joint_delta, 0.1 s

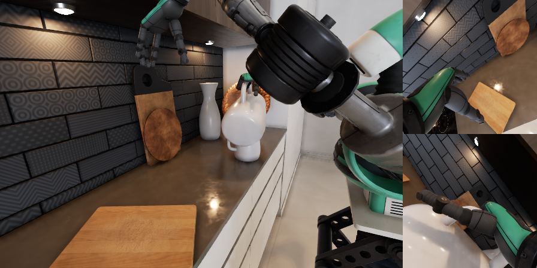R joints 73 62 -36 127 57 -71 25, 507 -184 371, 57 -1 -82, 74 44 51, 7, tips 122 16 48, 24 38 63, 5 38 67, -9 32 52, -30 27 52. L joints 134 40 -85 65 89 -98 25, 538 261 508, 0 0 -100, -100 0 0, 96, tips 15 12 123, 21 -106 124, 4 -106 125, -13 -107 122, -28 -104 102. Torso joints 303. Camera 174 688 467, 51 -81 -28, -85 -52 -4

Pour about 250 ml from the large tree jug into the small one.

R516492502492518478497503i500502498m500502494r500502501l500500499 L501504501506501499502500
